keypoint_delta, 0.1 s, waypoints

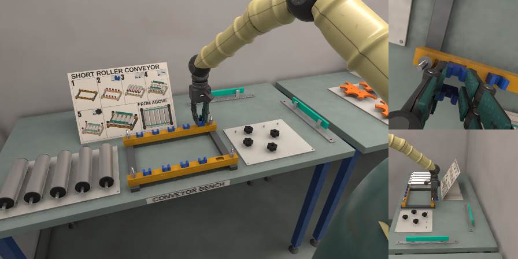R 16 584 952, 0 100 0, -96 0 -27, 27. Base. Camera 659, -1 56 83, 100 2 0

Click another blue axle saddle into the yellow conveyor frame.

R499515500475499494525499508
